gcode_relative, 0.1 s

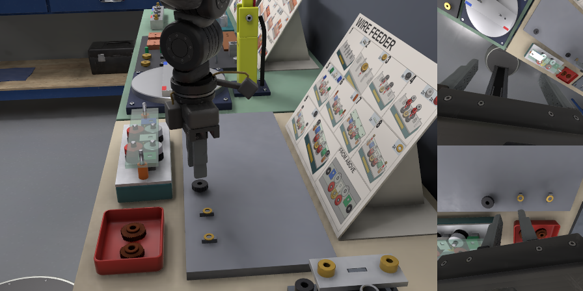R 419 -453 102, 0 1 -100, -9 -100 0, 29. L 457 -10 447, 0 0 -100, 0 -100 0, 110. Camera 196 -1110 504, 33 82 -47, 93 -38 -2

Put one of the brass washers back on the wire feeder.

T1 G91 G1 X1.9 Y-8.4 Z-10.2 A0.1 B0.0 C-3.7 S29.4
